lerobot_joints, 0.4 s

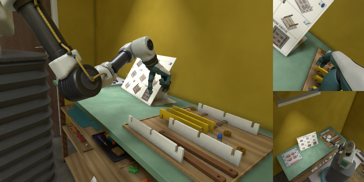R joints 12 24 101 5 -79 30, 493 -402 909, 0 -2 -100, 89 -46 1, 65, tips 15 7 124, 24 87 126, 7 87 125, -10 40 65, -21 39 59. Torso joints 395. Base. Camera -260 -705 1126, 84 47 -27, 49 -87 5
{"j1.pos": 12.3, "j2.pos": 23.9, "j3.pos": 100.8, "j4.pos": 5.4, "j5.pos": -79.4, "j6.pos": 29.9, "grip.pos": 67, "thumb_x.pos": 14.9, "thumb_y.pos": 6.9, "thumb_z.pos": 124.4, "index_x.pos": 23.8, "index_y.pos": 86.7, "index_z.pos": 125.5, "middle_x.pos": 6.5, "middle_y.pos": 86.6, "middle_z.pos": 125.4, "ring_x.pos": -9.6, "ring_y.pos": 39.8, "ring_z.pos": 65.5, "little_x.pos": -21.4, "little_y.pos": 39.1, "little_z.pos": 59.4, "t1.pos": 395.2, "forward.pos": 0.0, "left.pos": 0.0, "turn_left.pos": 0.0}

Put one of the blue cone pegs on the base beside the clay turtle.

{"j1.pos": 6.9, "j2.pos": 39.2, "j3.pos": 98.2, "j4.pos": 17.8, "j5.pos": -72.3, "j6.pos": 36.1, "grip.pos": 30, "thumb_x.pos": 14.9, "thumb_y.pos": 24.1, "thumb_z.pos": 124.4, "index_x.pos": 23.8, "index_y.pos": 66.1, "index_z.pos": 125.5, "middle_x.pos": 6.5, "middle_y.pos": 66.8, "middle_z.pos": 125.4, "ring_x.pos": -9.6, "ring_y.pos": 39.9, "ring_z.pos": 65.1, "little_x.pos": -21.3, "little_y.pos": 38.7, "little_z.pos": 59.0, "t1.pos": 395.2, "forward.pos": 0.0, "left.pos": 0.0, "turn_left.pos": 0.0}
